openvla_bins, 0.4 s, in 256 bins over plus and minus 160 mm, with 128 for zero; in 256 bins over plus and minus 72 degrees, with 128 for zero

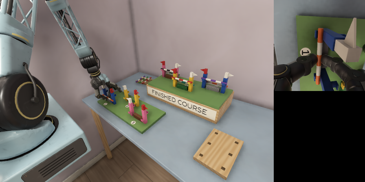R -205 38 950, 25 77 59, 69 -56 45, 4, tips 0 -15 175, 30 94 177, 0 12 178, -30 94 176. Base. Camera 544, -12 -86 -50

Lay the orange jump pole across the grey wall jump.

128 129 129 128 128 128 0 128 124 130 128 128 128 128 134 131 128 128 128 128 128 128
